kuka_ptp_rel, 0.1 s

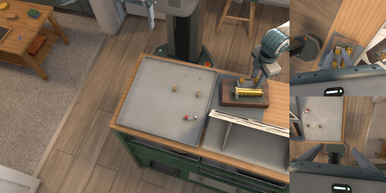R joints 111 11 -63 99 -62 115 -80, 442 11 1185, 0 0 -100, 0 -100 0, 128. L joints 43 95 -31 122 99 -98 161, 386 534 943, 0 0 -100, 75 67 0, 34. Torso joints 604. Camera 1069 470 1955, -37 -31 -87, -43 89 -14

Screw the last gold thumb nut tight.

L: PTP_REL {A1 -0.03, A2 -0.04, A3 -0.02, A4 -0.16, A5 0.00, A6 -0.03, A7 -0.12}
L: GRIP(29.2)
